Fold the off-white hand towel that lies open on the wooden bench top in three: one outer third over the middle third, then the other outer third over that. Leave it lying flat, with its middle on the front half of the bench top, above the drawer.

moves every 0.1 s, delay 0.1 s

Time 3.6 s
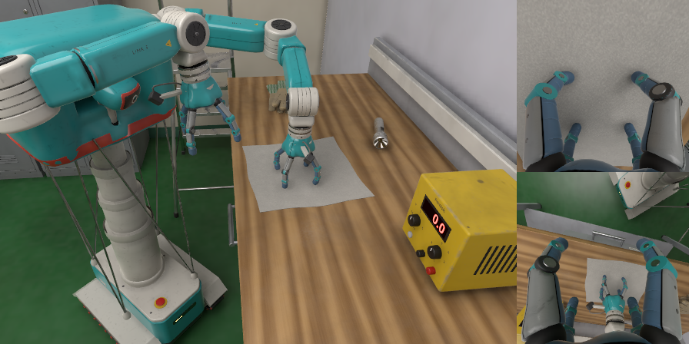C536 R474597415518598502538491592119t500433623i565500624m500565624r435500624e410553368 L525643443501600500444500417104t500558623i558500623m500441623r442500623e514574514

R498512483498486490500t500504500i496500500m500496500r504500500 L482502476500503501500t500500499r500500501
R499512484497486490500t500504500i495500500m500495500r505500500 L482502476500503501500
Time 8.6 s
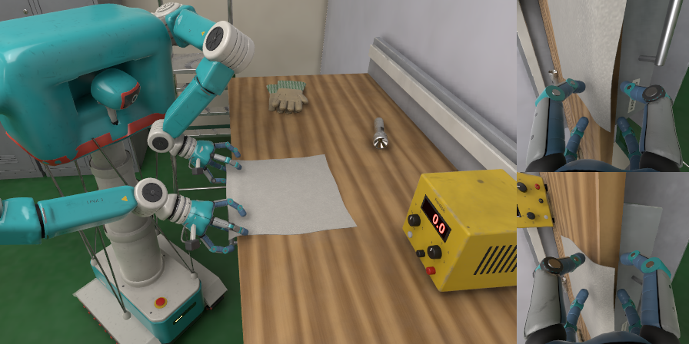C536 R488648394584554509455559566068t500459623i541500623m500541623r459500623e384599353 L481648457584554509470560426068t500541623i541500623m500459623r459500623e482563460

R499498500t500503500i497500500m500497500r503500500 L499498500t500499500
R499497500t500504499i494500499m500494499r506500499 Lt500495499i494500499m500506499r506500499
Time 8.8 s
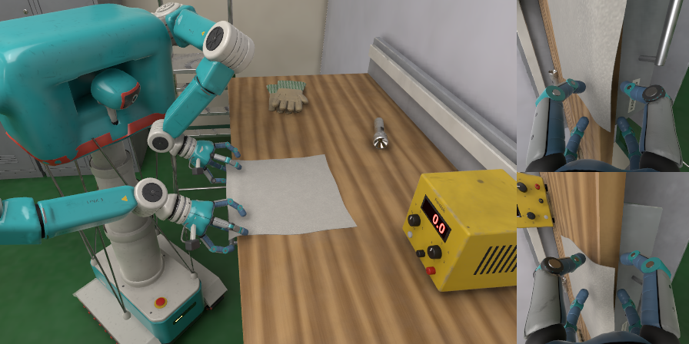C536 R488648394584554509455559566066t500460624i540500623m500540623r460500623e384599353 L481647456584554509470560426067t500540623i540500623m500460623r460500623e482563460

Rt500504500i497500500m500497500r503500500 L499498500t500496500i497500500m500504500r503500500
R499497500t500502500i498500500m500498500r502500500 L499497500t500498500i498500500m500502500r502500500
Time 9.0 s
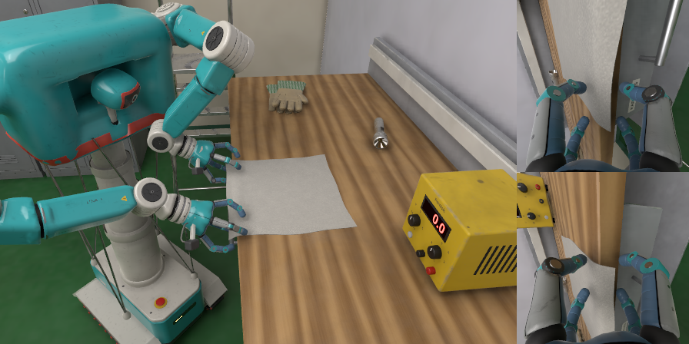C536 R487648394584554509455559566060t500463623i537500623m500537623r463500623e384599353 L481647456584554509470560426060t500537623i537500623m500463623r463500623e482563460

R499496500t500506499i493500499m500493499r507500499 L499496501t500495499i492500499m500508499r508500499
R499496501t500505500i496500500m500496500r504500500 L499496501t500495500i495500500m500505500r505500500
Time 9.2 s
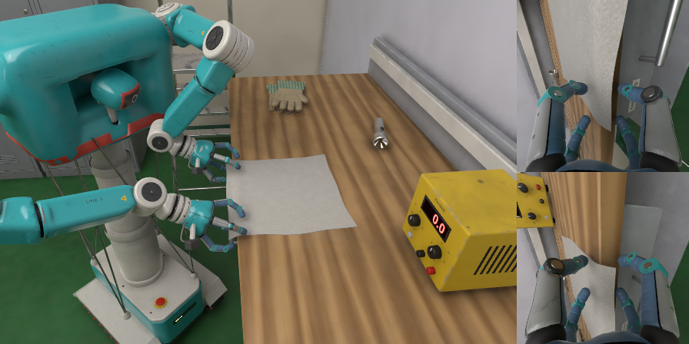C536 R487647394584554509455560566057t500465623i535500623m500535623r465500623e384598352 L481647456584554509470560426058t500536623i535500623m500465623r465500623e482563460

R498497501t500505500i496500500m500496500r504500500 L498497500i495500500m500505500r505500500
R498496500t500504501i497500501m500497501r503500501 L498497500t500496501i496500501m500504501r504500501
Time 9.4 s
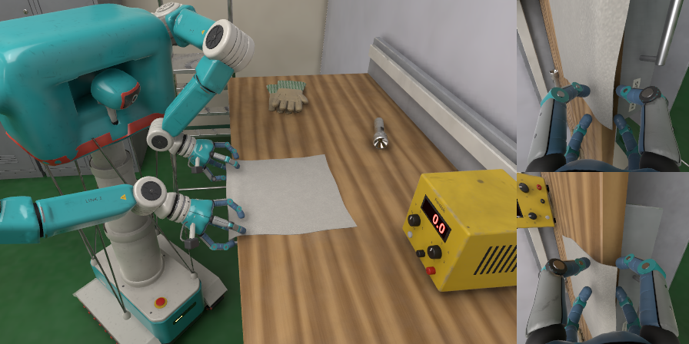C536 R487647394584554509455560566051t500468623i533500622m500533622r467500622e384598352 L481646456584554509470560426051t500533623i532500623m500468623r468500623e482562460

R499496500t500505500i496500501m500496501r504500501 L499496500t500495500i496500500m500504500r504500500
R499496501t500505500i496500500m500496500r504500500 L499496501t500495500i495500500m500505500r505500500
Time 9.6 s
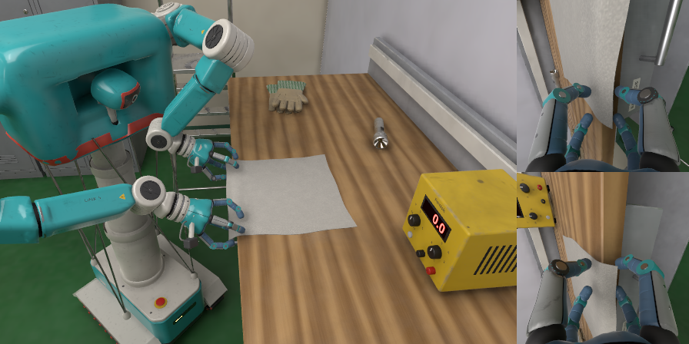C536 R487646394584554509455560566046t500471623i531500623m500531623r469500623e384598352 L481646456584554509470560426045t500530623i530500623m500471623r470500623e482562460

Rt500506500i495500500m500495500r505500500 L499497501t500495500i495500500m500505500r505500500
R499497500t500505500i495500500m500495500r505500500 L499497500t500495500i495500500m500505500r505500500
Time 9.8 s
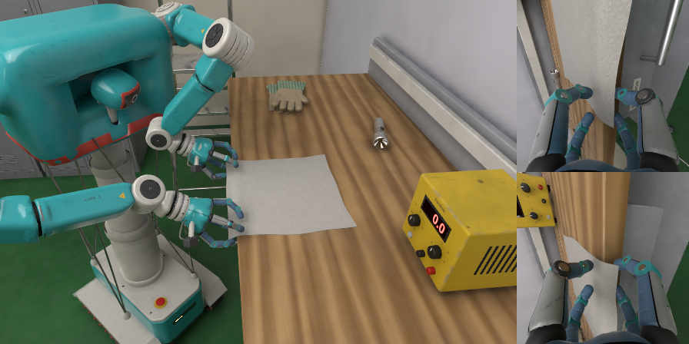C536 R487646394584554509455559566040t500475623i528500623m500528623r472500623e384597352 L481645456584554509470560426040t500527623i527500623m500473623r473500623e482561460

R499497500t500505500i492500500m500492500r508500500 L499497500t500495500i495500500m500505500r505500500
R498497500t500505500i495500500m500495500r505500500 L499497501t500495500i495500500m500505500r505500500
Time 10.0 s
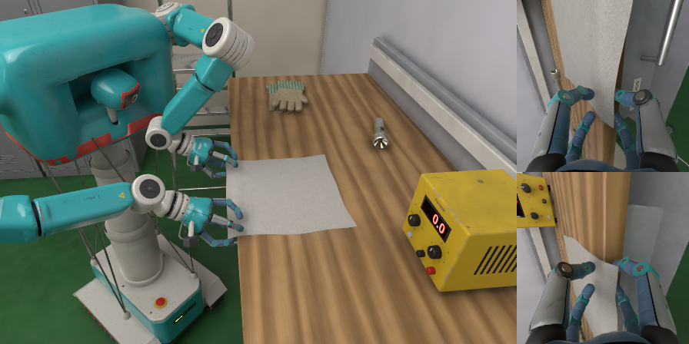C536 R487645394584554509455559566033t500478623i525500623m500525623r475500623e384597352 L480645456584554509470560426034t500523623i524500623m500476623r476500623e482561460

R498497500t500505500i492500500m500492500r508500500 L499497501t500491500i491500500m500509500r509500500
R499496500t500505500i495500500m500495500r505500500 L498497500t500495500i495500500m500505500r505500500
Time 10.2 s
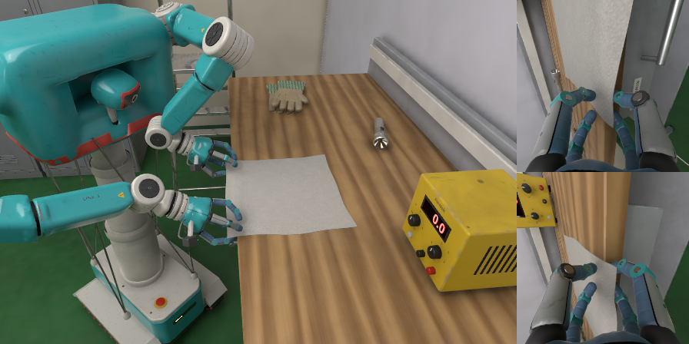C536 R486645394584554509455560566026t500481623i521500623m500521623r479500623e383597351 L480645456584554509470560426026t500519623i520500623m500480623r480500623e482561460

Rt500505500i491500500m500491500r509500500 L498497500t500495500i492500500m500506500r508500500
R499497501t500505500i494500500m500494500r506500500 L499497501t500495500m500506500
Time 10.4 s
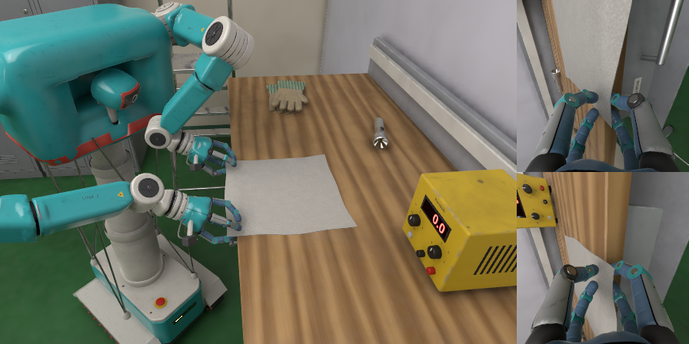C536 R487645394584554509455559566019t500484623i517500623m500517623r483500623e383597351 L480644456584554509470560426020t500516623i517500623m500483623r483500623e482561460

R498497501t500505500i494500500m500494500r506500500 L499497501t500495500i494500500r506500500
R499496501t500505500i494500500m500494500r506500500 L499497500t500495500i494500500m500506500r506500500
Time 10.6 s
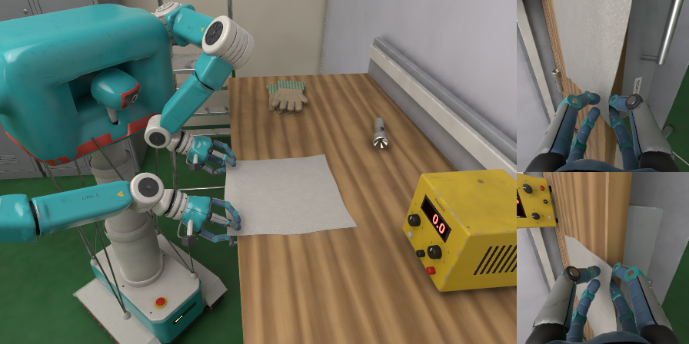C536 R486644394584554509455559566013t500487623i514500624m500514624r486500624e383596351 L480644456584554509470560426013t500513623i513500624m500487624r487500624e482560460

R499496500t500505500i494500500m500494500r506500500 L499496500t500495500i494500500m500506500r506500500
R499496500t500505500i494500500m500494500r506500500 Lt500495500i494500500m500506500r506500500
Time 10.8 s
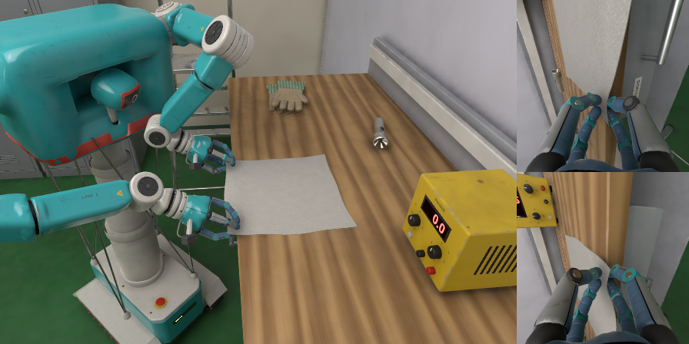C536 R486644394584554509455559566007t500490624i511500624m500510624r490500624e383596351 L480643456584554509470560426007t500510624i510500624m500489624r490500624e482560460

R499496501t500506499i493500499m500493499r507500499 L499496501t500494499i493500499m500507499r507500499
R500496501t500507499i491500500m500491500r509500500 L499496501t500493499i491500500m500508500r508500501
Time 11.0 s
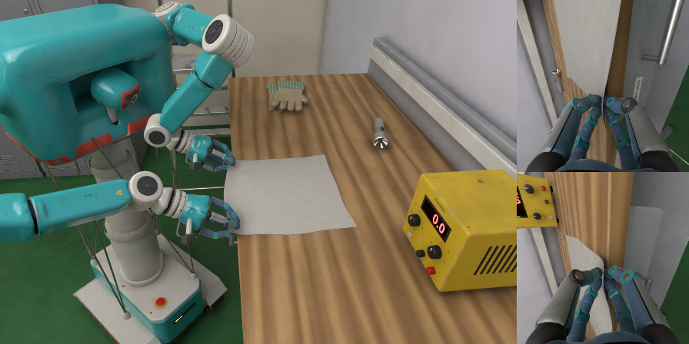C536 R486643394584554509455559566006t500490625i510500625m500510625r490500625e383596351 L480643456584554509470560426006t500510625i510500625m500490625r491500625e482560460

R501494500500500501500t500505498i496500498m500490500r510500500 L500494500500500501500t500497498i492500500m500510500r509500500
R504486500499500504500i494500497m500492498r511500499 L504486500500500504500i496500497m500511499r510500499
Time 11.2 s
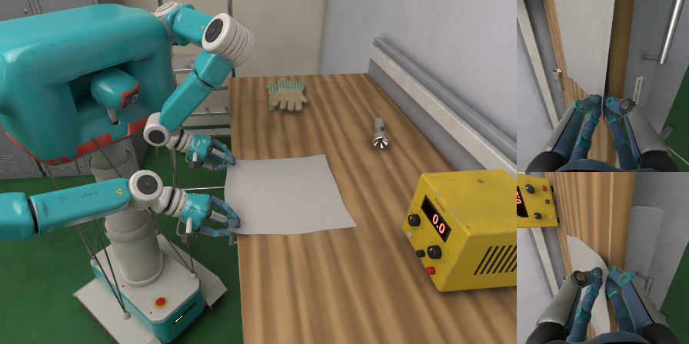C536 R486642394583554509454559566005t500491626i510500627m500509628r491500628e384595351 L480642456583554509469559426005t500510626i510500628m500491627r492500628e482558461

R507480501499500507500t500510495i485500493m500485493r515500493 L508480501499500506500t500490495i485500493m500513492r514500493
R505485502t500514493i479500489m500478487r521500487 L506485502499500505500t500486493i478500489m500520486r521500488
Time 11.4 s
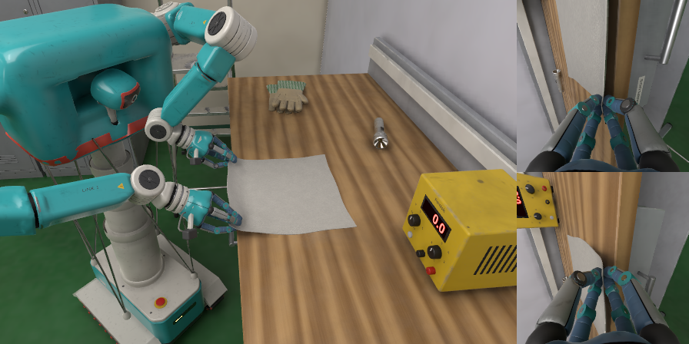C536 R488638394581559508451557566004t500491625i510500626m500509628r493500628e387588350 L482638456581558509467557425004t500509624i510500627m500492628r493500628e486553464

R501495501500500502500t500517490i475500485m500474483r525500483 Lt500483491i473500485m500524482r525500484
Ri475500485r523500485 Lm500523484
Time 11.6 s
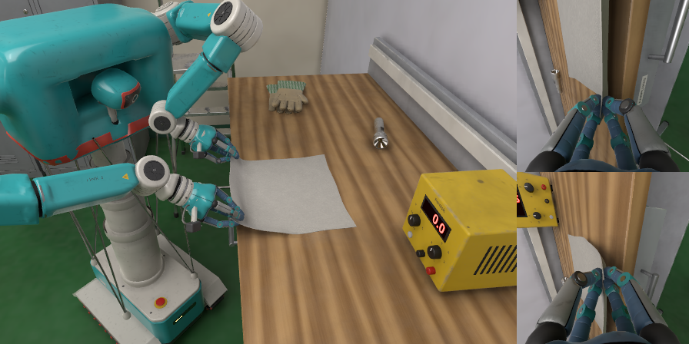C536 R488637394580560508451557566001t500492625i509500626m500507627r494500627e388586350 L482637457580560508465557425002t500508624i509500628m500492626r494500627e487551466

Rt500516491m500476485
hold
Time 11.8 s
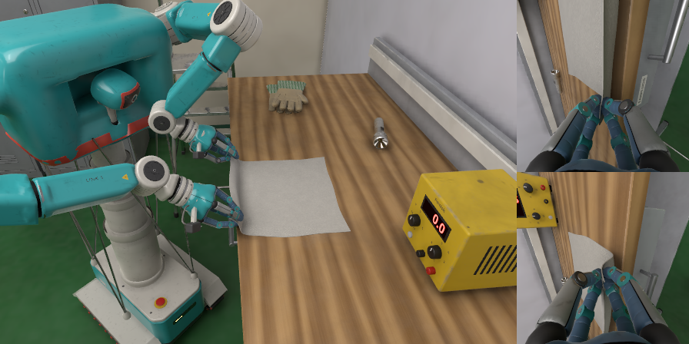C536 R488637394580560508450557566001t500493625i509500626m500507627r494500626e388586350 L482637457580560509465557425000t500506624i509500628m500492626r495500626e487551466

Lr522500486
hold
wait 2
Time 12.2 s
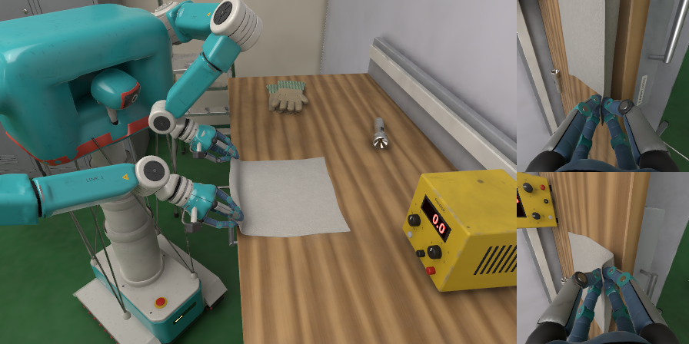C536 R488637394580560508450557566001t500493625i509500626m500507627r495500626e388586350 L482637457580560509466557425000t500506624i509500628m500493626r495500626e487552466

hold
hold
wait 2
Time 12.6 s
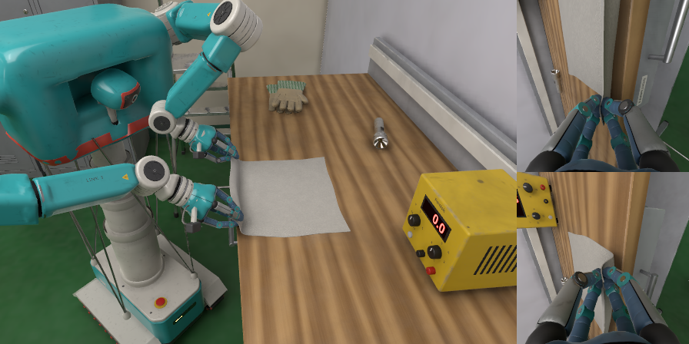C536 R488637394580560508450557566001t500493625i509500626m500507627r495500626e388586350 L482637457580560509466557425000t500506624i509500628m500493626r495500626e487552466

hold
hold
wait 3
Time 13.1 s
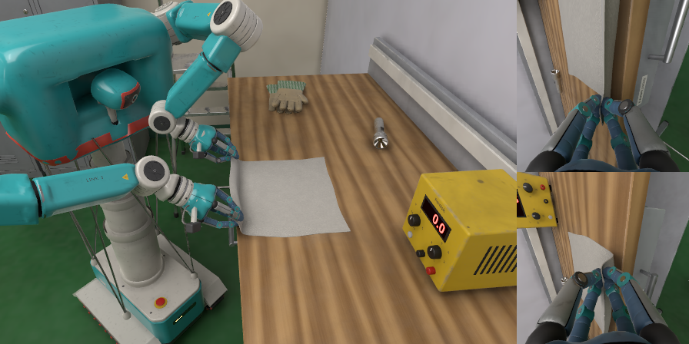C536 R488637394580560508450557566001t500493625i509500626m500508627r495500626e388586350 L482637457580560509466557425000t500506624i509500628m500493626r495500626e487552466

hold
R509487501499500504500 L510487501500500504500
R519477501499500509500 L521477502499500509500
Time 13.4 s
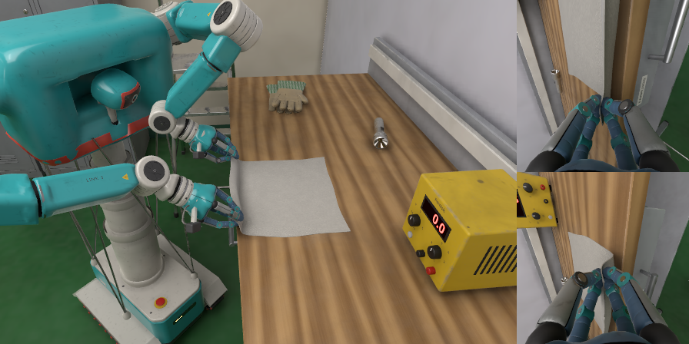C536 R489637394579561508450556566001t500493625i509500626m500508627r495500626e388586350 L482636457579560509465557425000t500506624i509500628m500493626r495500626e487552466

R524478502499500510500 L526480503498500510500
R523486502499500509500 L525487502499500508500
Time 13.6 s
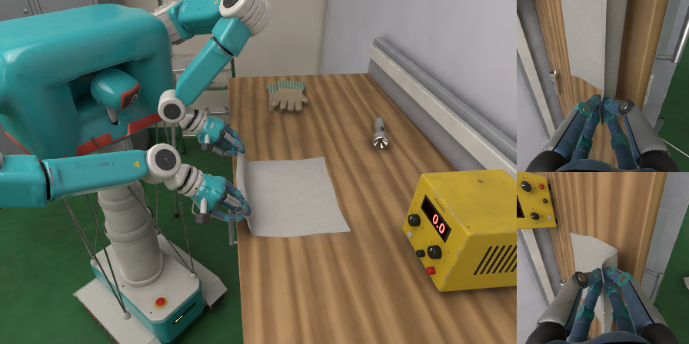C536 R495631395573568508445552565002t500493625i509500626m500508627r495500626e397574354 L490630457573568508460552424000t500506624i509500628m500493626r495500626e494542477

R523494501499500507500 L525494501500500507500
R524500501499500506500 L527500502499500506500
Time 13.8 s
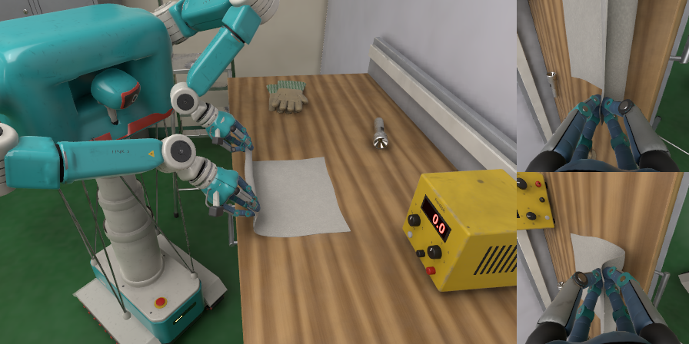C536 R500630395569572507442549565002t500493625i509500626m500508627r495500626e403570358 L495629457569572508457549424000t500506624i509500628m500493626r495500626e498539484

R524507502499500505500 L527508503499500505500
R522512502500500504500 L524514502500500504500
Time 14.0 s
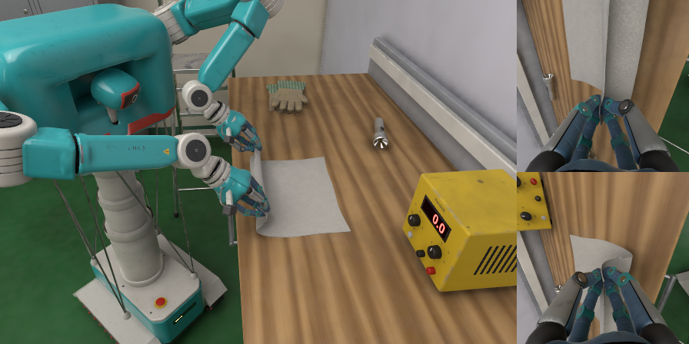C536 R506631396566575507440547565002t500493625i509500626m500508627r495500626e408570363 L501631458567574507455547424000t500506624i509500628m500493626r495500626e502539490

R519516501500500502500 L521517501500500503500
R516518501499500501500 L518518502
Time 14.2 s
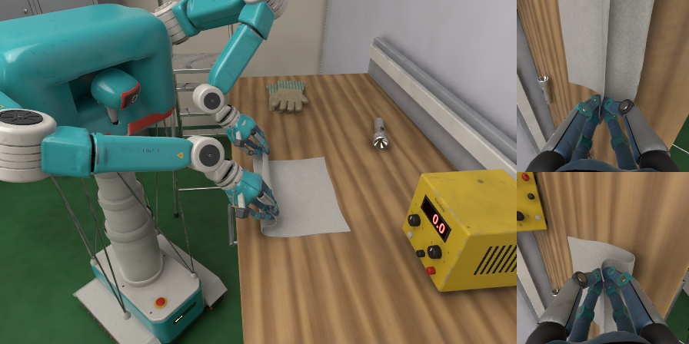C536 R510635396564576507439546565002t500493625i509500626m500508627r495500626e411573368 L506635458565576507454546424000t500506624i509500628m500493626r495500626e504542493

R511514501 L513514502
R507509500 L509509501
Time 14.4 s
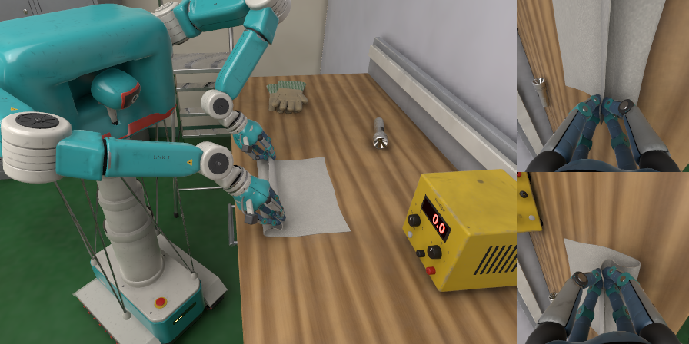C536 R513639396564577507438546564002t500492625i509500626m500508627r495500626e413576371 L510639459565576507454546424000t500506624i509500628m500493626r495500626e505545493

R503504500
hold
